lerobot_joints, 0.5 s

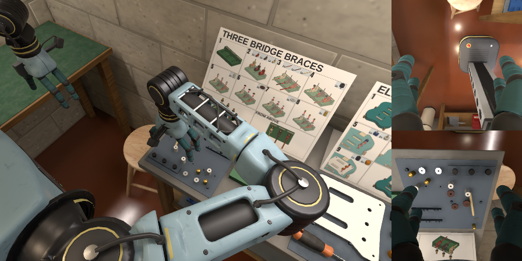R joints 81 43 -85 121 82 -92 -14, 392 -113 976, 3 0 -100, -2 100 0, 108, tips 19 -62 131, 19 62 131, -19 62 131, -19 -62 131. L joints -7 126 13 140 -62 65 -39, 318 250 1047, 0 0 -100, 0 -100 0, 112, tips 19 66 131, 19 -66 131, -19 -66 131, -19 66 131. Torso joints 731. Base. Camera 93 -344 1553, 51 29 -81, 52 -86 2
{"right_j1.pos": 81.4, "right_j2.pos": 43.2, "right_j3.pos": -85.4, "right_j4.pos": 120.6, "right_j5.pos": 82.0, "right_j6.pos": -91.6, "right_j7.pos": -13.9, "right_grip.pos": 96, "right_thumb_x.pos": 18.7, "right_thumb_y.pos": -61.5, "right_thumb_z.pos": 131.1, "right_index_x.pos": 18.6, "right_index_y.pos": 62.3, "right_index_z.pos": 131.3, "right_middle_x.pos": -18.6, "right_middle_y.pos": 62.2, "right_middle_z.pos": 131.3, "right_ring_x.pos": -18.6, "right_ring_y.pos": -62.3, "right_ring_z.pos": 131.3, "left_j1.pos": -7.2, "left_j2.pos": 126.4, "left_j3.pos": 13.1, "left_j4.pos": 140.3, "left_j5.pos": -62.4, "left_j6.pos": 65.4, "left_j7.pos": -39.1, "left_grip.pos": 100, "left_thumb_x.pos": 18.6, "left_thumb_y.pos": 66.1, "left_thumb_z.pos": 131.0, "left_index_x.pos": 18.6, "left_index_y.pos": -66.1, "left_index_z.pos": 131.0, "left_middle_x.pos": -18.6, "left_middle_y.pos": -66.1, "left_middle_z.pos": 131.0, "left_ring_x.pos": -18.6, "left_ring_y.pos": 66.1, "left_ring_z.pos": 131.0, "t1.pos": 731.1, "forward.pos": 0.0, "left.pos": 0.0, "turn_left.pos": 0.0}

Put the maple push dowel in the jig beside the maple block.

{"right_j1.pos": 78.6, "right_j2.pos": 32.8, "right_j3.pos": -92.6, "right_j4.pos": 105.7, "right_j5.pos": 59.7, "right_j6.pos": -75.2, "right_j7.pos": -24.4, "right_grip.pos": 60, "right_thumb_x.pos": 18.7, "right_thumb_y.pos": -38.6, "right_thumb_z.pos": 121.2, "right_index_x.pos": 18.6, "right_index_y.pos": 41.6, "right_index_z.pos": 126.4, "right_middle_x.pos": -18.6, "right_middle_y.pos": 41.5, "right_middle_z.pos": 126.4, "right_ring_x.pos": -18.6, "right_ring_y.pos": -41.6, "right_ring_z.pos": 126.4, "left_j1.pos": -7.0, "left_j2.pos": 126.4, "left_j3.pos": 13.1, "left_j4.pos": 140.3, "left_j5.pos": -62.2, "left_j6.pos": 65.5, "left_j7.pos": -39.2, "left_grip.pos": 100, "left_thumb_x.pos": 18.6, "left_thumb_y.pos": 66.1, "left_thumb_z.pos": 131.0, "left_index_x.pos": 18.6, "left_index_y.pos": -66.1, "left_index_z.pos": 131.0, "left_middle_x.pos": -18.6, "left_middle_y.pos": -66.1, "left_middle_z.pos": 131.0, "left_ring_x.pos": -18.6, "left_ring_y.pos": 66.1, "left_ring_z.pos": 131.0, "t1.pos": 730.5, "forward.pos": 0.0, "left.pos": -0.1, "turn_left.pos": 0.0}
